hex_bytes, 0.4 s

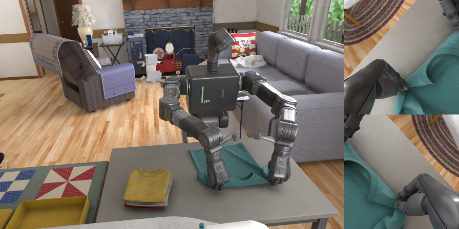R 161 713 855, -4 89 45, 31 44 -84, 0, tips 16 39 125, 21 53 126, 4 52 125, -13 47 121, -28 49 109. L 370 714 872, -3 89 46, 18 -44 88, 0, tips 12 -51 123, 21 -45 124, 3 -57 129, -13 -47 122, -28 -49 109. Base. Camera 1547, -2 42 91, 100 4 0

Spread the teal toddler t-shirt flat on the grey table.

800800800800800800AD07C455F8D98139E88657F994D8377FF9078088079087F8800800800800800800ABC7CFADF8D082562F86F7F367084680271B7FE80C6FB800800800800
